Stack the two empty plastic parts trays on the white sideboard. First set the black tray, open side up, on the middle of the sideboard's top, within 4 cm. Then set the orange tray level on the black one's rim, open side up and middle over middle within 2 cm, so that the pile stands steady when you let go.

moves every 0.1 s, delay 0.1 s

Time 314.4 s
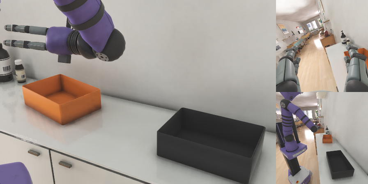C523 R428551454415507553552533579126t518426647i518574647m482574647r482426647e444487376

hold
R504501499499501499500t500506500i500494500m500494500r500506500
R510504498498503499500t500512500i500489500m500489500r500511500
R518507497497506498500t500511500i500489500m500489500r500511500
R524509495496508496500t500509499i500490499m500490499r500510499
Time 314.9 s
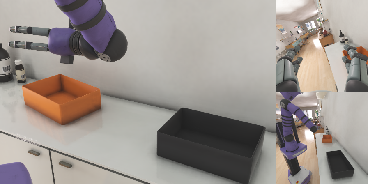C523 R431552453417509555555534576114t518435647i518565647m482565647r482435647e444487375

R528510494494511494500t500506500i500489500m500489500r500511500
R531512494493513493500t500505500i500489500m500489500r500511500
R530512494492514493500t500505500i500488500m500488500r500512500
R529512494491515493500t500507500i500489500m500489500r500511500
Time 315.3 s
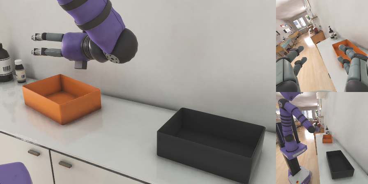C523 R444558451429521567570535562093t518443647i518552647m482552647r482448647e443486372

R527510495491516492500t500508500i500489500m500489500r500511500
R526510496492516492500t500508500i500488500m500488500r500512500
R525510496492515493500t500509500i500488500m500488500r500512500
R524510496492515493500t500509500i500488500m500488500r500512500
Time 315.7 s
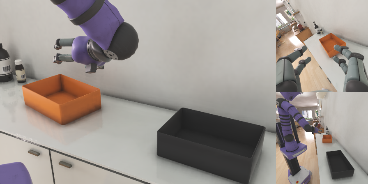C523 R457563449450538578586533539070t518453647i518539647m482539647r482461647e436484369

R523510496491516492500t500509500i500495500m500495500r500505500
R522510496491516492500t500511500i500495500m500495500r500505500
R521509496491515492500t500512500
R522509497491515492500t500503499i500491498m500491498r500509498
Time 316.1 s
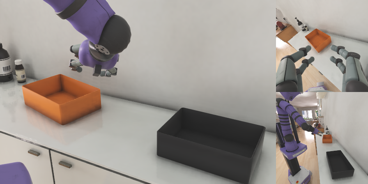C523 R468568448474552581596526514049t518465647i518530647m482530647r482470647e429482367

R522510497492516492500t500511497i500480494m500480494r500520494
R522511498492516493500t500502500i500498500m500498500r500502500
R522511498491515493500t500509499i500494499m500494499r500506499
R522510498491515492500t500498502i500511503m500511503r500489503
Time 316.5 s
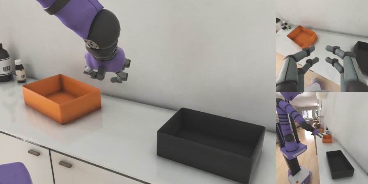C523 R479573446499564577598516488029t518474646i518519645m482519645r482481645e423482366

R522511498492516492500t500498501
R523512498492516492500
R524513498491515493500
R524514498491515493500
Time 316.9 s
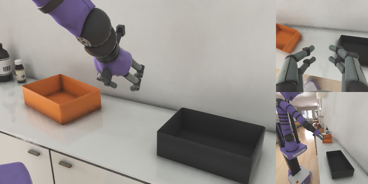C523 R490579445524572565594501465039t518473647i518527647m482527647r482473647e421482367

R526515499492515492500
R527517500492516492500
R527519500492515493500
R526519501492513493500
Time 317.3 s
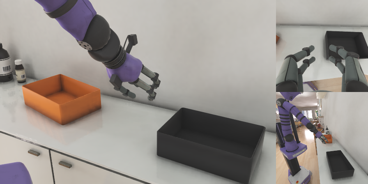C523 R502586444545575548582486445040t518472647i518528647m482528647r482472647e428483370

R524520502494511494500
R520519503496509496500
R514516504497505497500
R508513504
